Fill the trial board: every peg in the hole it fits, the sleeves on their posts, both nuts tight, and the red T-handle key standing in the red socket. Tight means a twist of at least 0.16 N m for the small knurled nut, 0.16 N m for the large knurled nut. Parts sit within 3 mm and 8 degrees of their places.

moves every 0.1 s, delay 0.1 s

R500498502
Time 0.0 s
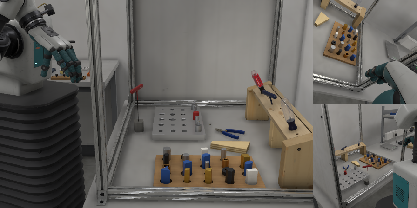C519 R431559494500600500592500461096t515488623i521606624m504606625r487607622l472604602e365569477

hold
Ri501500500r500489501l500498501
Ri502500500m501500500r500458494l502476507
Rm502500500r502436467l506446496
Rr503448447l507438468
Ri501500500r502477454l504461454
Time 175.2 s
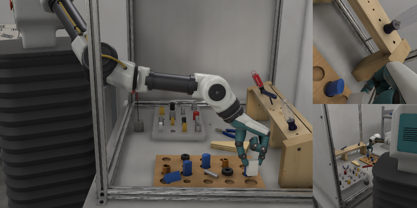C519 R562609466504597477599499514012t515528624i516565625m507544563r490542557l479541552e459550489

R497482527500492500500m500501499r500502499l500501499
R496491536500489500500
R496497544500486501500
R495498549500485501500
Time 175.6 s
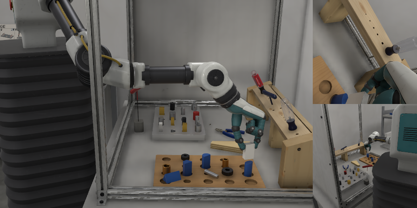C519 R561605480507597478596500529012t515528624i515565625m507545562r490543556l478542551e455552489

R495498550501484500500
R495498550501484500500
R495498551500484500500
R496498551500484500500
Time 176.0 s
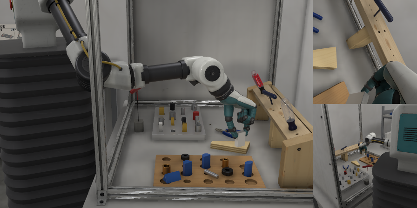C519 R560605501512597480586500550012t515528624i515565625m507545562r490543556l478542551e454557495

R495498550500484500500
R495497550501484500500
R495498550501484500500
R495498551500484500500
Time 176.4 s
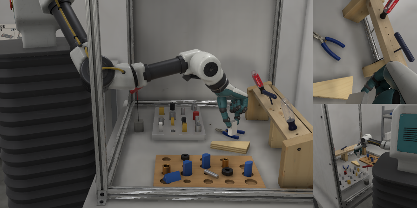C519 R558605522516597484572500569012t515528624i515565625m507545562r490543556l478542551e455562505

R495499551500484500500
R495499550500484500500
R495499550500483500500
R495498550500484500500
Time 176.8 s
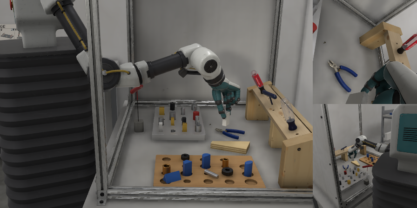C519 R557605544520597487554500584012t515528624i515565625m507545562r490543556l478542551e458565519

R495498549501484501500
R494498548501485501500
R495497544500486500500
R496497538500488499500
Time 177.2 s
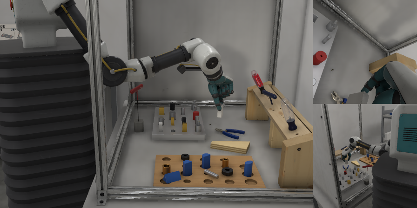C519 R555605564521597492534500594012t515528624i515565625m507545562r490543556l478542551e462565533

R497497530500490500500
R497498522500493500500
R498498513500496500500
R498498506
